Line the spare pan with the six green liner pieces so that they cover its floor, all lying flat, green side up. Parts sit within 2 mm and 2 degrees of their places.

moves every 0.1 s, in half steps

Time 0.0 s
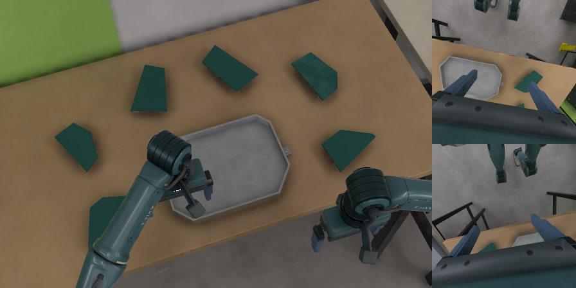C560 R550768347501600501404501472110e617750351 L471771368499600500404499472110e434750311

hold
R500496500 L500496500
R500486500e500486500 L500486500e500486500
R500470500e500470500 L500470500e500470500
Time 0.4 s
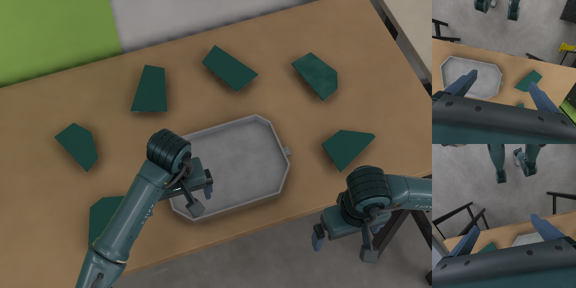C560 R550766347501600501404501473110e617749351 L471769368499600500404499472110e435749311

R500456500e500458500 L500456500e500458500
R500448500e498452499 L500448500e504452500
R500448500e498452499 L500448500e504452500
R500454500e498456499 L500454500e502456501
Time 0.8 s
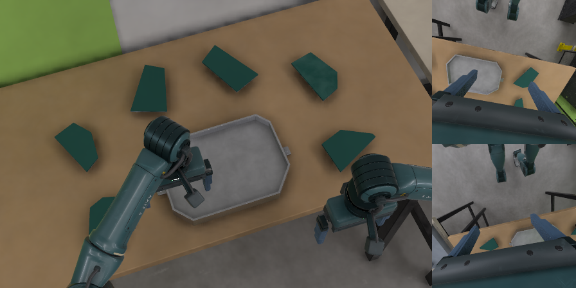C560 R550756347501600501404501473110e617739351 L471758368499600500404499472110e435739311

R500458500e500458500 L500458500e500458500
R500460500e500458500 L500460500e498458499
R500458500e500458500 L500458500e500458500
R500458500e500458500 L500458500e500458500
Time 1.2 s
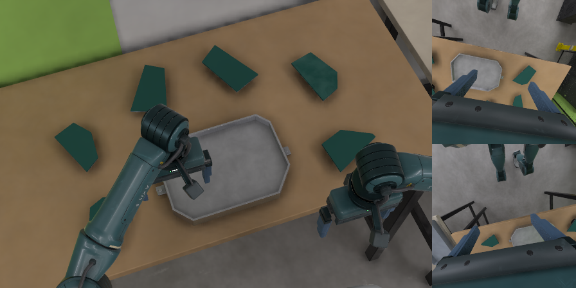C560 R550747347501600501404501473110e617731351 L471750368499600500404499472110e435730311

R500458500e500458500 L500460500e500458500
R500460500e500460500 L500460500e498460499
R500462500e500460500 L500460500e500460500
R500468500e502462501 L500466500e497464501
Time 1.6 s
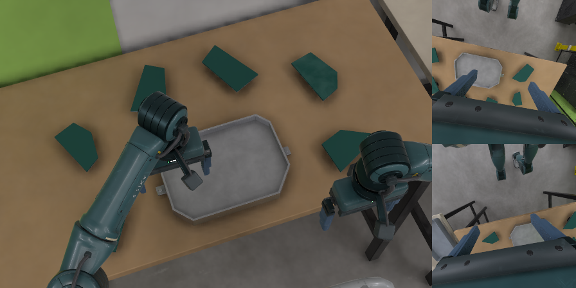C560 R550739347501600501404501473110e617722351 L471741368499600500404499472110e435722311

R500480500e504472502 L500480500e493472501
hold
hold
hold
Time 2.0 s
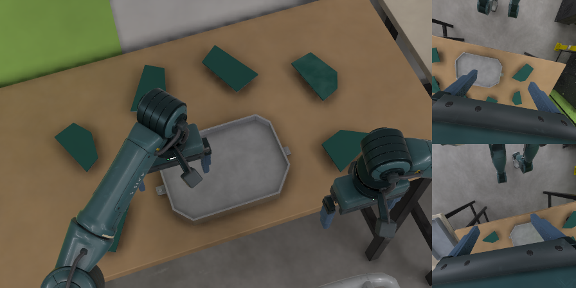C560 R550737347501600501404501473110e617719351 L470740368499600500404499472110e434719311

hold
hold
B502500500
B509499500
B521497501
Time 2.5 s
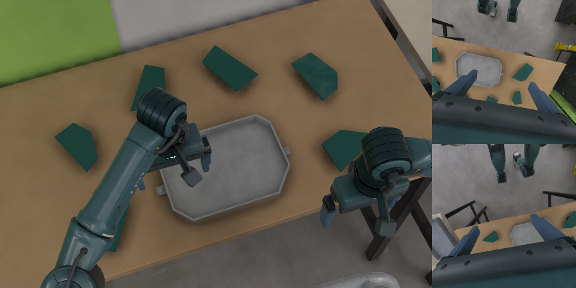C560 R550737347501600501404501473110e617719352 L470739369499600501404499472110e434718312

B533495502
B544493503
B553492503
B560491503
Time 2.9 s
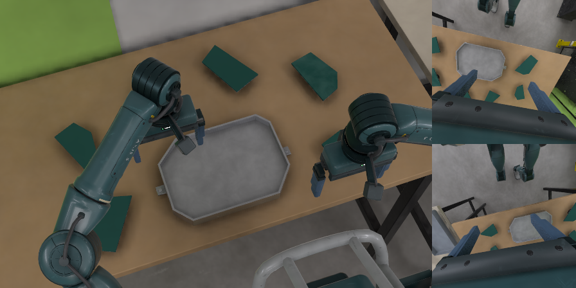C560 R547737365501600501404501472110e614719370 L467739386499600501404499471110e432718328

R499500502 B564491503
B567490503
B567490504
B566490504
